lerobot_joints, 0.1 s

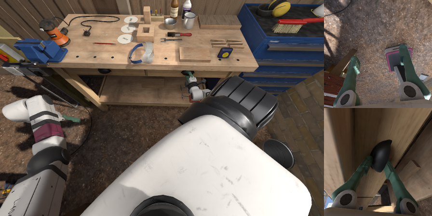R joints -5 38 41 -132 -34 -85, 392 -588 769, 81 -58 -12, -10 7 -99, 30. L joints 50 4 49 9 -97 11, 562 212 819, 0 0 -100, 0 -100 0, 100. Torso joints 755. Camera 96 -43 1382, 32 -30 -90, -69 -73 0
{"right_j1.pos": -4.7, "right_j2.pos": 37.9, "right_j3.pos": 40.7, "right_j4.pos": -132.3, "right_j5.pos": -33.5, "right_j6.pos": -85.2, "right_grip.pos": 30, "left_j1.pos": 50.1, "left_j2.pos": 4.5, "left_j3.pos": 48.9, "left_j4.pos": 8.9, "left_j5.pos": -96.7, "left_j6.pos": 10.9, "left_grip.pos": 100, "t1.pos": 754.8}

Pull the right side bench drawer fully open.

{"right_j1.pos": -7.2, "right_j2.pos": 37.3, "right_j3.pos": 44.6, "right_j4.pos": -129.3, "right_j5.pos": -33.4, "right_j6.pos": -88.6, "right_grip.pos": 0, "left_j1.pos": 49.7, "left_j2.pos": 4.6, "left_j3.pos": 49.8, "left_j4.pos": 8.9, "left_j5.pos": -97.1, "left_j6.pos": 10.9, "left_grip.pos": 100, "t1.pos": 754.9}
